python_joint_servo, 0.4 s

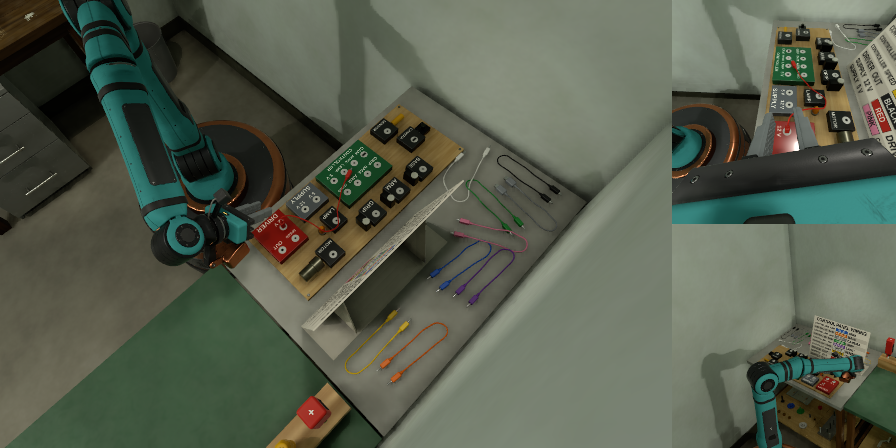R joints 11 -3 115 49 96 44, 548 72 153, -19 80 -57, 91 36 20, 27. Camera 1059 23 1019, -39 18 -90, 55 84 -7
arm.servo_j([0.199, -0.057, 2.007, 0.848, 1.675, 0.765])
arm.gripper.move(0.027)

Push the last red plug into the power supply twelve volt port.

arm.servo_j([0.169, -0.068, 1.981, 0.842, 1.694, 0.519])
